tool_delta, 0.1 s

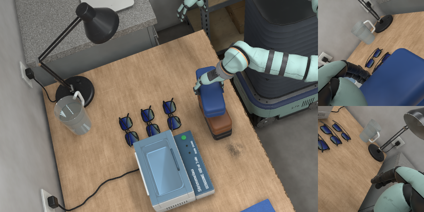R -47 1134 996, 0 100 0, -95 0 -31, 81, tips 13 -10 103, 18 89 104, 3 89 105. L -7 1161 682, 0 100 0, 99 0 15, 68, tips 12 2 104, 18 -78 105, 4 -79 105. Camera 1359, -14 87 47, 99 16 0

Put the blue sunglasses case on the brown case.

R500500500 L480503508500500487485t502469498i499522499m500512499
